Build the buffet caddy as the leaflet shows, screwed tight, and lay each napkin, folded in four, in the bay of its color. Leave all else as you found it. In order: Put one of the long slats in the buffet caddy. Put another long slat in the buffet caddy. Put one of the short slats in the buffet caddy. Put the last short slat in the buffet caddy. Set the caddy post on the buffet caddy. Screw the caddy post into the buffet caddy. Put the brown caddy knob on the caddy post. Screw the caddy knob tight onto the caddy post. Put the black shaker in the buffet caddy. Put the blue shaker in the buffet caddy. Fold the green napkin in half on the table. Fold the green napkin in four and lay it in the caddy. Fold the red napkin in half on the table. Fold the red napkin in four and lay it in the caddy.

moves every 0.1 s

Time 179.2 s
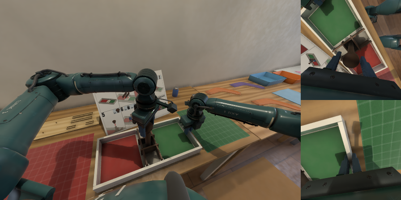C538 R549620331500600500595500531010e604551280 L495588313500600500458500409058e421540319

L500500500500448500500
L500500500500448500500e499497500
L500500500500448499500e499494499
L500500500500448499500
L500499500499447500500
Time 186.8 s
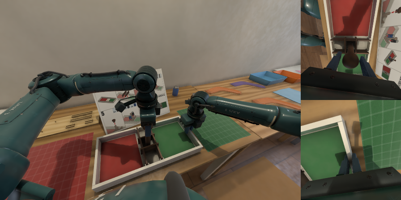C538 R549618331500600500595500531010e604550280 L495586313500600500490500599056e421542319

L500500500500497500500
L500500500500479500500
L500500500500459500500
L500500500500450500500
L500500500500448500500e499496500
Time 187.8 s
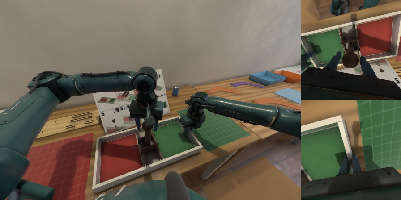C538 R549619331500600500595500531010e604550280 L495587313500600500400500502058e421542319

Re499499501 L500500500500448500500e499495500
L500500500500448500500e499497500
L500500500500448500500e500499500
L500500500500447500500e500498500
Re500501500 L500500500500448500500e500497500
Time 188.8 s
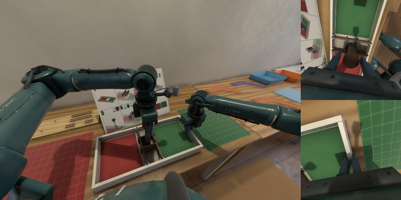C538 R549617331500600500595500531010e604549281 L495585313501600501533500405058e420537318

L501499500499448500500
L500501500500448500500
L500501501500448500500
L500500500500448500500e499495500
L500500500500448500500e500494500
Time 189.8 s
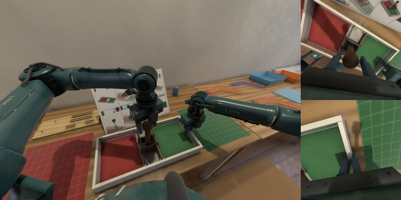C538 R549618331500600500595500531010e604550280 L495586313500600501578499563058e420535318

L500500500500451500500e499497500
L501500500500469499500
L500500500500488499500
hold
L500500500500500500460
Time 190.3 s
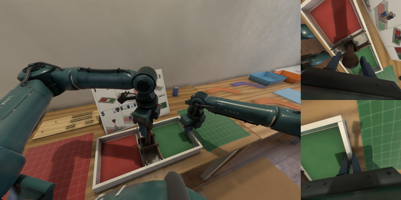C538 R549619331500600500595500531010e604550280 L495587313501600501540499592058e420535318

L500500499500501500460
L500500499500501500460
L500500500500500500460
L500500500500500500490
L500500500500500500490
L500500500500500500490
hold
L500501500
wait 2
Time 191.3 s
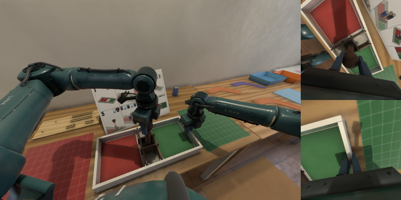C538 R549619331500600500595500531010e604550281 L495587313501600501541499591042e420535318

L500501500500518501500
L500501500500537501500
L500501500500544500500
L500501500500544500500
L500501500500545500500
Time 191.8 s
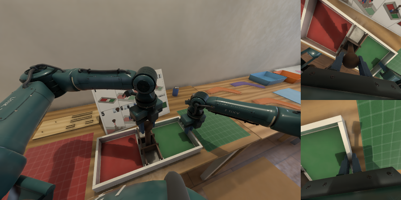C538 R549619331500600500595500531010e604550280 L495587313501600501584499554042e420536318

L500501500500545501500e501499500
L500501500500545501500
L499501500500545501500
L499501500500544500500
L499501500500544501500
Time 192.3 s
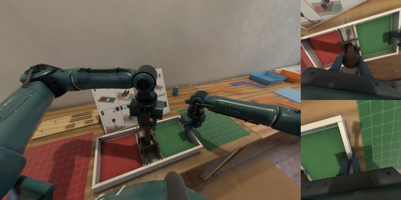C538 R549618331500600500595500531010e604550281 L496586313501600500597499475042e420536318

L499501500501544501500
L499501500501542501500e500499500
L499501500500527501500
hold
hold
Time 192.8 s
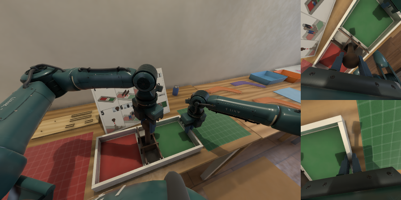C538 R549617331500600500595500531010e604550280 L496585313501600500569499427042e420536318

hold
L498501500501518501500
L498501500501536501500
L498501500501544501500
L499501500501544501500
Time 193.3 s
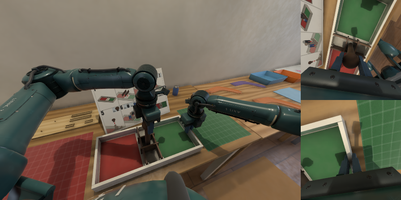C538 R549617331500600500595500531010e604550280 L496585313501600500533499406042e421537319

L499501501501544501500
L499501501501544500500e499501500
L498501501501544500500e499499499
L498501501501544500500e499500500
L499501501501544500500
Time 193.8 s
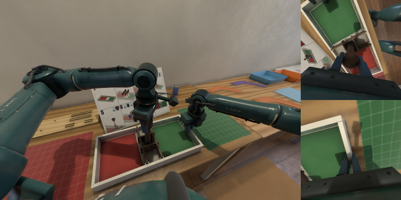C538 R549616331500600500595500531010e604549281 L496585313500600499454499411042e421538319

L499501501502545500500
L499501501501545500500
L499501501501541500500
L499501501501526499500
hold
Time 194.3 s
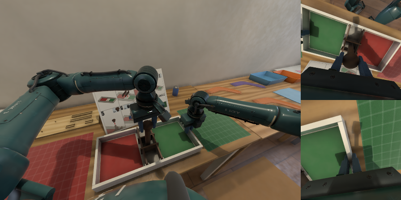C538 R549618331500600500595500531010e604550281 L496586313500600499407500463042e421541319

hold
hold
L499501502501519499500
L499501502501538500500
Re500501500 L499501502501545499500e498500499
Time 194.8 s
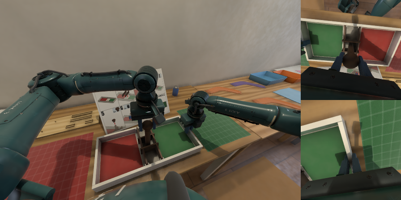C538 R549618331500600500595500531010e604550281 L495586313500600500402500482042e421541319

L499501501500546499500e498499499
L500501501500547500500
L500501501500547500500
L499500500500548500500
L499500500500549500500
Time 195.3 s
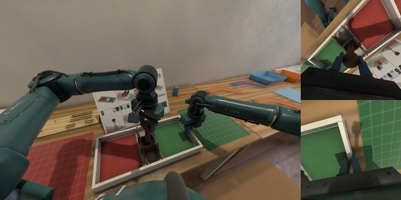C538 R549617331500600500595500531010e604550280 L496586313500600500425500567043e421541319

L499500500501549500500
L499500500501545500500
L499500500500529500500
L500500501500512500500
hold
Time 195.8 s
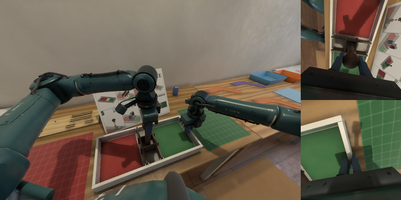C538 R549617331500600500595500531010e604550280 L495586313500600500475500597042e421543319

hold
L500500501500505500500
L500500501500509500500
L500500500500510500500
L499500500501510500500e499496500
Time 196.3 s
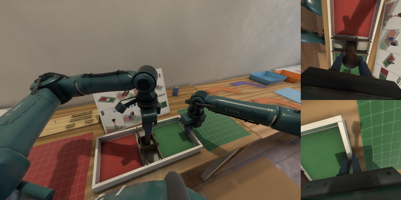C538 R549617331500600500595500531010e604550281 L495586313500600500483500599042e421543319

hold
L500500501500504500500
hold
hold
R500500500500500500525 L500500500500502500520
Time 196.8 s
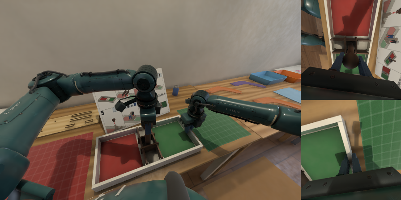C538 R549617331500600500595500531010e604550280 L495585313500600500488500599042e421542319

L500499500
hold
L500499500
hold
hold
hold
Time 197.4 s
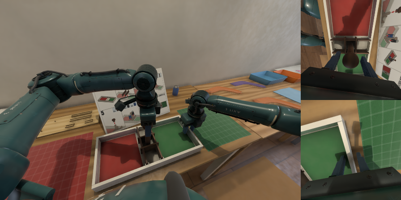C538 R549617331500600500595500531035e604550280 L495585313500600500490500599062e421541319

hold
R500497500e499494500 L500495500500498500500e500493500
R500493500 L500489500500496500500
R500487500500501500500 L500479500500492500500
R500483499 L499473500500489500500
